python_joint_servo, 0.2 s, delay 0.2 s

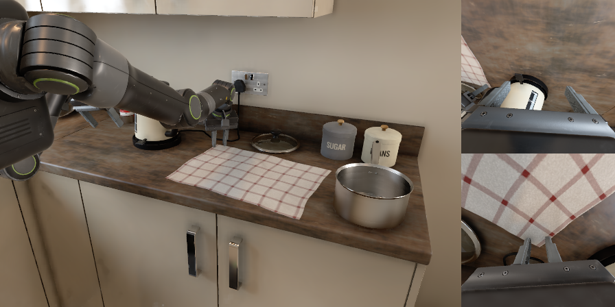R joints 58 10 32 21 -76 -36, 743 -204 20, 22 17 -96, -61 79 0, 28. L joints 24 -12 116 -2 -111 4, 536 109 118, 43 -20 -88, 9 98 -18, 110. Torso joints 818. Camera -306 -691 500, 84 35 -41, 39 -92 0
right.servo_j([1.011, 0.180, 0.559, 0.374, -1.318, -0.626])
right.gripper.move(0.028)
left.servo_j([0.413, -0.208, 2.018, -0.034, -1.940, 0.071])
left.gripper.move(0.110)
torso.move(0.818)

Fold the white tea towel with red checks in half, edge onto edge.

right.servo_j([1.060, 0.175, 0.429, 0.381, -1.239, -0.651])
left.servo_j([0.414, -0.207, 2.016, -0.033, -1.939, 0.072])
